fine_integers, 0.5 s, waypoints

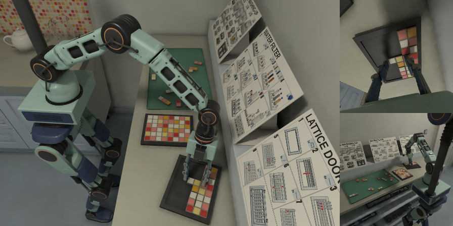R 586 -272 44, -8 -28 -96, 96 -28 0, 55. Base. Camera 515 -697 835, -4 69 -73, 100 7 1
58602,-27239,4365,23499,17687,-3489,5508,0,0,0

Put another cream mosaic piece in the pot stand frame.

58541,-26740,5950,23498,17682,-3494,5507,-7,-20,0
